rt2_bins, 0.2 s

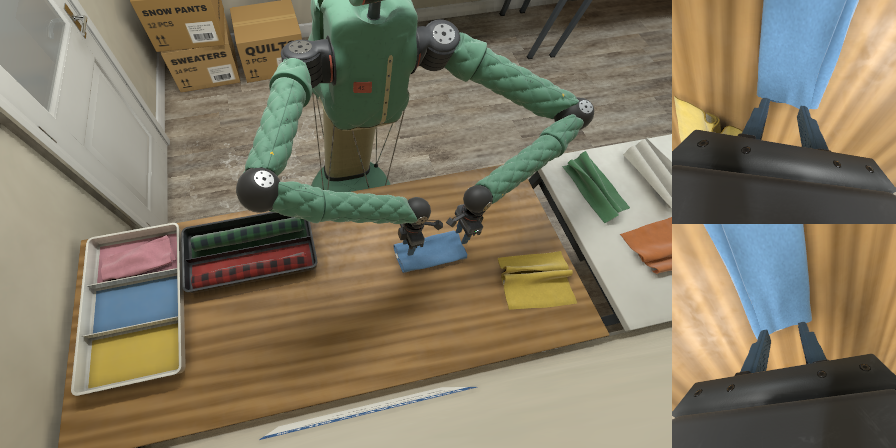R 680 24 88, 21 0 -98, 98 1 21, 40. L 677 233 87, 20 1 -98, -98 -1 -20, 40. Base. Camera 1083 -340 1272, -42 9 -90, 21 98 1

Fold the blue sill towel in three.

0 140 130 133 129 150 128 163 140 127 132 128 149 128 162 128 128 128
